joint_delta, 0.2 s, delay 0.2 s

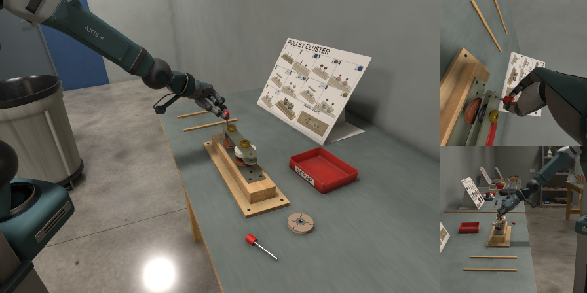R joints 46 14 120 -11 -58, 444 -432 153, -3 -71 -70, 100 -7 3, 5, tips 15 33 124, 16 59 125, 7 45 63. Torso joints 580. Base. Camera -323 -593 505, 84 20 -51, 19 -98 -7

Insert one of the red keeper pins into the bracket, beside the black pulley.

R499500504495501495t502514496i502486495m500499500
